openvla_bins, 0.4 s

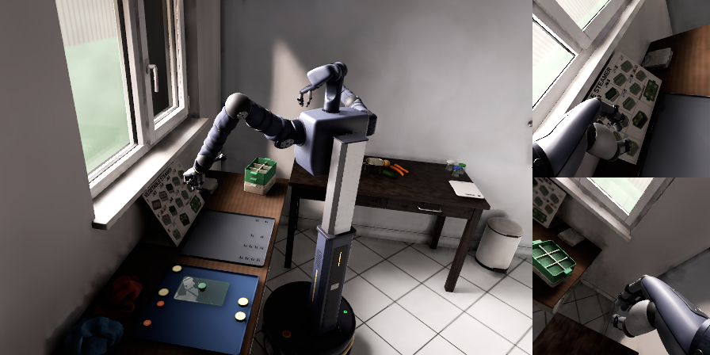R 243 -462 2380, -5 89 45, -98 -14 16, 14, tips 15 32 125, 21 61 125, 4 61 126, -12 62 122, -28 63 109. L -318 52 1724, -5 89 45, 65 37 -66, 19, tips 15 -30 125, 24 -64 125, 6 -64 125, -10 -40 66, -21 -39 59. Base. Camera 1119, 5 -89 -45

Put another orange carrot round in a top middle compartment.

128 128 128 128 128 128 35 128 128 128 128 128 128 128 128 128 128 128 128 128 128 128 128 127 129 128 128 128 52 128 128 128 128 128 128 128 128 128 128 128 128 128 128 128 127 128 171
